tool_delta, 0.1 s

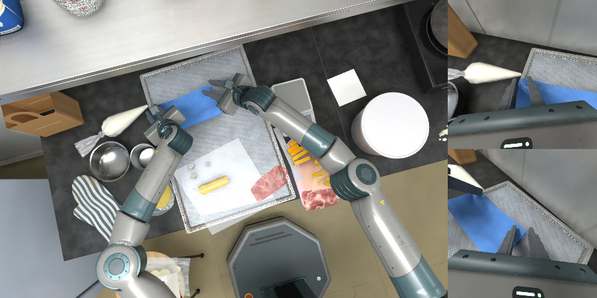R -61 935 321, -63 68 38, 52 0 85, 33. L -258 929 234, -47 72 51, 73 0 68, 27. Camera 965, -1 99 11, 100 1 0

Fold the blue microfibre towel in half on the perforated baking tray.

R500500499500500500500 L500500500
